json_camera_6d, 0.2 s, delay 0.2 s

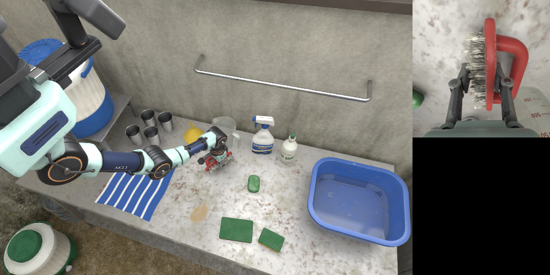R 64 131 1340, 9 58 81, -58 -63 51, 35. Base. Camera 1206, -9 -57 -81
{"arm": {"position": [0.064, 0.131, 1.340], "rotation": [-0.811, 0.516, -0.275, -0.578, -0.634, 0.514], "gripper": 0.035}, "base": [0.000, 0.000, 0.000]}

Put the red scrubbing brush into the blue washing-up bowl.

{"arm": {"position": [0.060, 0.114, 1.312], "rotation": [-0.810, 0.517, -0.275, -0.579, -0.635, 0.512], "gripper": 0.000}, "base": [0.000, 0.000, 0.000]}
